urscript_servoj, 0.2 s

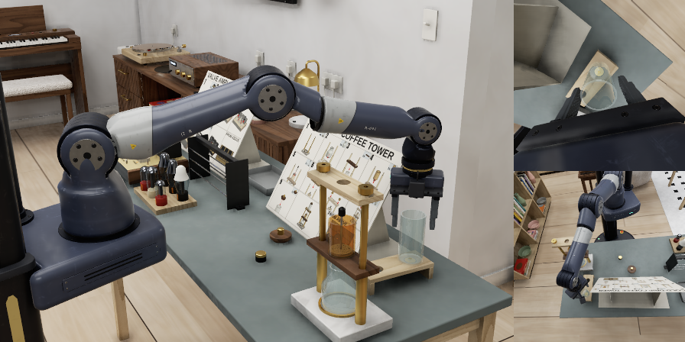R joints 34 81 19 0 79 -69, 626 -379 136, 0 0 -100, 57 -82 0, 70. Torso joints 573. Base. Camera -497 -1098 762, 63 69 -36, 73 -68 -2
servoj([0.5914, 1.4194, 0.3378, 0.0034, 1.3866, -1.2028])
rq_move(93)
set_torso([0.573])
set_base([0.000, 0.000, 0.0000])

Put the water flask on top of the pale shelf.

servoj([0.5907, 1.4211, 0.3322, 0.0031, 1.3929, -1.2019])
rq_move(86)
